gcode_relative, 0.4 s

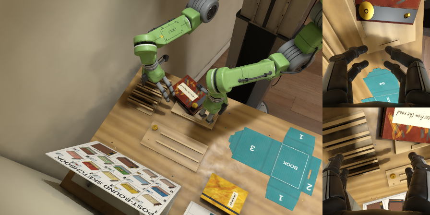R 426 -195 98, 3 12 -99, 1 99 12, 126, tips 19 -74 147, 18 74 147, -18 74 147, -18 -74 147. L 370 58 82, 0 0 -100, -99 10 0, 34, tips 19 25 147, 18 -25 147, -18 -25 146, -18 25 147. Base. Camera 779 252 1014, -28 -36 -89, -66 75 -9

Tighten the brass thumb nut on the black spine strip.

T1 G91 G1 X-20.8 Y7.4 Z-2.9 A0.3 B-2.4 C15.7 S126.1
T2 G91 G1 X-0.2 Y0.1 Z2.6
